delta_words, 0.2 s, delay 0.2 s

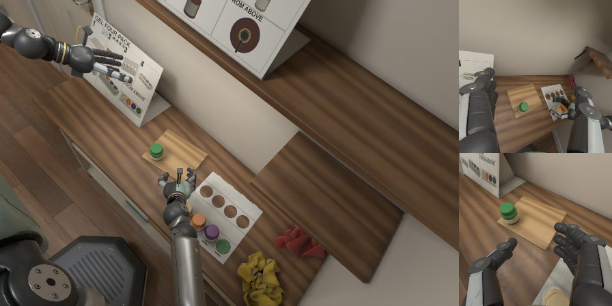R -21 975 448, -4 58 81, 100 -1 5, 62, tips 0 -41 145, 23 39 146, 0 39 147, -23 40 147. L -219 695 663, 86 46 20, 41 -42 -81, 126, tips 0 76 145, 23 -74 147, 0 -74 147, -23 -74 147. Base. Camera 1105, 15 86 50, 98 -17 0

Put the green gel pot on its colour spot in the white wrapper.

R left 62 down 2 away 80 ccw 1 open 1t500500500i500500500m500500500r500500500 L right 0 B500500500
